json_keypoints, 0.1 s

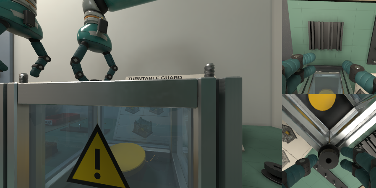R 484 17 213, 0 0 -100, -38 93 0, 37, tips 0 -28 145, 12 27 147, -12 26 146. L 497 194 237, -1 0 -100, 88 -48 -1, 43, tips 0 31 145, 12 -30 146, -12 -30 146. Base. Head -17 0. Camera 187 -27 174, 96 -30 0, -30 -96 0
{"right": {"points": [483.9, 16.9, 332.6, 495.1, -10.0, 212.8, 473.4, 43.1, 212.5], "thumb": [0.0, -27.8, 145.4], "index": [11.5, 27.0, 146.6], "middle": [-11.5, 26.3, 146.1]}, "left": {"points": [498.2, 193.7, 356.8, 525.3, 178.5, 236.7, 469.5, 208.6, 237.0], "thumb": [0.0, 30.6, 145.3], "index": [11.5, -29.9, 146.1], "middle": [-11.5, -29.8, 146.3]}, "base": [0.0, 0.0, 0.000], "head": [-0.300, 0.000]}

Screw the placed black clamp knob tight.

{"right": {"points": [484.0, 16.5, 332.4, 504.0, -4.7, 212.5, 464.7, 37.1, 212.3], "thumb": [0.0, -27.6, 145.4], "index": [11.5, 27.6, 146.5], "middle": [-11.5, 26.5, 146.0]}, "left": {"points": [498.3, 193.7, 356.8, 525.5, 178.5, 236.7, 469.5, 208.7, 237.0], "thumb": [0.0, 31.3, 145.1], "index": [11.5, -29.2, 146.0], "middle": [-11.5, -29.1, 146.2]}, "base": [0.0, 0.1, 0.000], "head": [-0.297, 0.000]}
